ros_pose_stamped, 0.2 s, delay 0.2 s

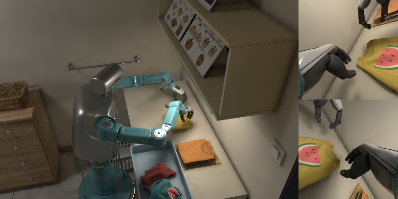R 646 -25 116, 8 5 -100, 87 49 10, 34, tips 15 22 124, 21 72 125, 4 72 125. L 654 175 119, 8 -4 -100, -87 48 -10, 35, tips 15 -22 125, 21 -72 126, 4 -72 126. Base. Camera 179 -1420 1378, 12 79 -60, 98 -17 -3
right_pose: {position: {x: 0.6461, y: -0.0250, z: 0.1164}, orientation: {x: 0.503, y: 0.863, z: 0.043, w: 0.023}}
right_gripper: {position: 0.0344}
right_thumb: {thumb_x: 0.0146, thumb_y: 0.0224, thumb_z: 0.1243}
right_index: {index_x: 0.0212, index_y: 0.0719, index_z: 0.1253}
right_middle: {middle_x: 0.0043, middle_y: 0.0717, middle_z: 0.1254}
left_pose: {position: {x: 0.6539, y: 0.1752, z: 0.1187}, orientation: {x: -0.508, y: 0.860, z: -0.040, w: 0.025}}
left_gripper: {position: 0.0347}
left_thumb: {thumb_x: 0.0151, thumb_y: -0.0221, thumb_z: 0.1246}
left_index: {index_x: 0.0212, index_y: -0.0718, index_z: 0.1255}
left_middle: {middle_x: 0.0044, middle_y: -0.0718, middle_z: 0.1255}
base: {forward: 0.0000, left: 0.0000, turn_left: 0.000}

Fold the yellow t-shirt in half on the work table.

right_pose: {position: {x: 0.6370, y: -0.0294, z: 0.1259}, orientation: {x: 0.498, y: 0.866, z: 0.041, w: 0.021}}
right_gripper: {position: 0.0357}
right_thumb: {thumb_x: 0.0147, thumb_y: 0.0216, thumb_z: 0.1243}
right_index: {index_x: 0.0212, index_y: 0.0725, index_z: 0.1253}
right_middle: {middle_x: 0.0043, middle_y: 0.0723, middle_z: 0.1254}
left_pose: {position: {x: 0.6439, y: 0.1802, z: 0.1266}, orientation: {x: -0.502, y: 0.864, z: -0.037, w: 0.023}}
left_gripper: {position: 0.0359}
left_thumb: {thumb_x: 0.0147, thumb_y: -0.0212, thumb_z: 0.1246}
left_index: {index_x: 0.0212, index_y: -0.0724, index_z: 0.1255}
left_middle: {middle_x: 0.0044, middle_y: -0.0724, middle_z: 0.1255}
base: {forward: -0.0001, left: 0.0000, turn_left: 0.000}
